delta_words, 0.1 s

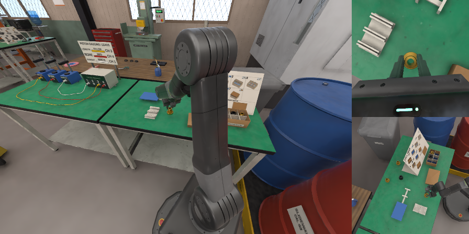R -42 504 644, -15 90 42, 94 0 35, 27. Base. Camera 602, 0 68 73, 100 0 0

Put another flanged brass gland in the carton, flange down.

R right 42 up 28 near 6 tipaway 1 cw 2 close 27 B500500500
